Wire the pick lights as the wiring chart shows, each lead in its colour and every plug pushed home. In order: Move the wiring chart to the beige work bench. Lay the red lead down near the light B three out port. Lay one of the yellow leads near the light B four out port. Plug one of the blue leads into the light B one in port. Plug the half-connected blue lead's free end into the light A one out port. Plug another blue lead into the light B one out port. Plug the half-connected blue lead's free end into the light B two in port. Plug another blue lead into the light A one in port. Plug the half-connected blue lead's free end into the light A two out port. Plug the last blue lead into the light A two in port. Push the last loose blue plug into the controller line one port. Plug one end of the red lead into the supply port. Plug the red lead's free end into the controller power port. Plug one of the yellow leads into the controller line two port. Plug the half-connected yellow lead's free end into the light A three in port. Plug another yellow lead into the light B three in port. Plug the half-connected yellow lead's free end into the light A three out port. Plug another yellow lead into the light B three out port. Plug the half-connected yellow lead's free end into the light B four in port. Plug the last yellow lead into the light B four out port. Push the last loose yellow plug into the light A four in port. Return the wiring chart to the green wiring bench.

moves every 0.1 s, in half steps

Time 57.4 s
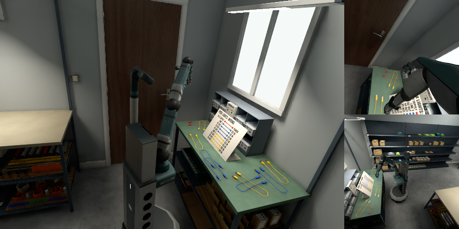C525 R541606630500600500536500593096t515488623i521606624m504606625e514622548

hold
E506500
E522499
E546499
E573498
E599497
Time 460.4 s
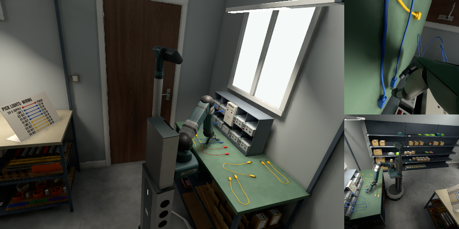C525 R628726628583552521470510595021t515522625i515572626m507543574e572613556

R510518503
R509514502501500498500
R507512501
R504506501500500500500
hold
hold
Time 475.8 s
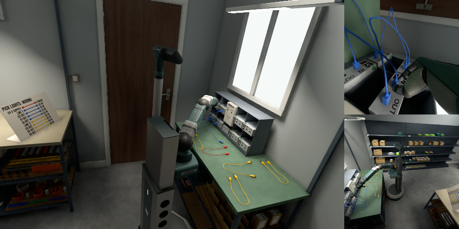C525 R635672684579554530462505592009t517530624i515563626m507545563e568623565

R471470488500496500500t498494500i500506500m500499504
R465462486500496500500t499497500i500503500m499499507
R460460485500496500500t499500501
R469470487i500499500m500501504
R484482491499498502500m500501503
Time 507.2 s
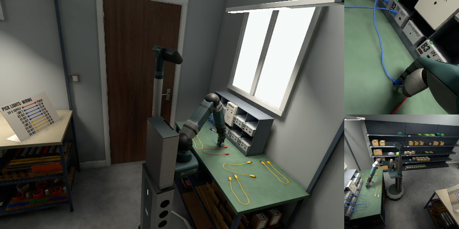C525 R629728605490599496573510568003t515532624i516556626m506544569e578605544

R500502500498498499500
R497502500495486493500m500500498
R494500500490472487500
R494500500488460480500
R493500502485452474500
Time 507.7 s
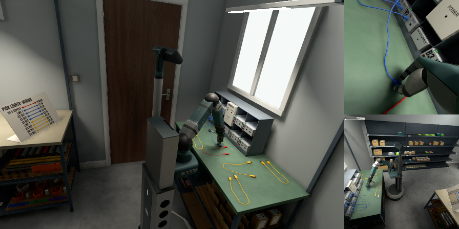C525 R629727605504599488556508582003t515532624i516556626m506544567e577604544

R492500501486450470500
R492502501488450468500
R492502501490452465500
R493502499493454462500
R491504498493456459500
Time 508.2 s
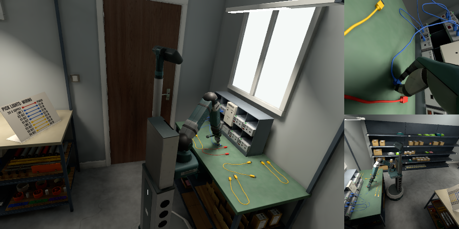C525 R628727605542590489516505599000t515534624i516555625m506544567e574603545

R491506498495458456500
R493508496496460455500
R494508495496462452500
R495508496497466451500
R495510496497470451500
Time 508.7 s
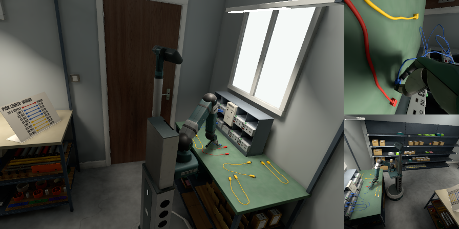C525 R628728605578563507483509598000t515535624i516554625m506544567e575606548

R495508496499476455500
R494506495501482464500
R497504497501492480500
hold
hold
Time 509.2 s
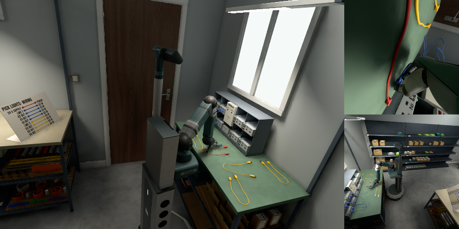C525 R627728604588544516475514596000t515534624i516555625m506544567e577612552

R500500500500500500500
hold
Rt501509498i502490497
Rt502515495i503485494m500501498
Rt502516495i503483494
